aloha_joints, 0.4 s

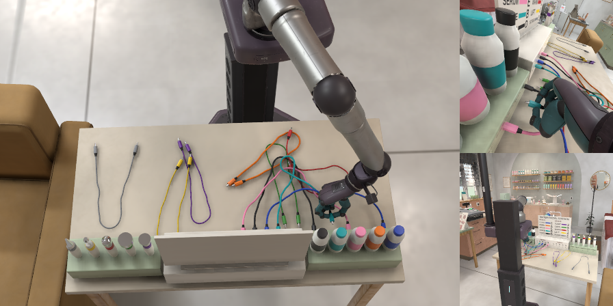R joints -11 87 23 77 96 -66 15, 536 89 850, 36 -8 -93, -21 -98 0, 1, tips 16 35 106, 19 56 108, 6 45 63, -10 43 55, -22 42 50. Torso joints 914. Base. Camera 1097 -319 2581, -44 8 -90, 22 98 -1
[-0.197, 1.519, 0.402, 1.344, 1.678, -1.147, 0.266, 0.01, 0.016, 0.035, 0.106, 0.019, 0.056, 0.108, 0.006, 0.045, 0.063, -0.010, 0.043, 0.055, -0.022, 0.042, 0.050, 0.914, 0.000, 0.000, 0.000]

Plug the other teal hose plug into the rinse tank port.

[-0.201, 1.582, 0.394, 1.256, 1.673, -1.137, 0.236, 0.00, 0.021, 0.056, 0.093, 0.023, 0.037, 0.094, 0.006, 0.045, 0.062, -0.011, 0.043, 0.055, -0.022, 0.042, 0.050, 0.914, 0.000, 0.000, 0.000]
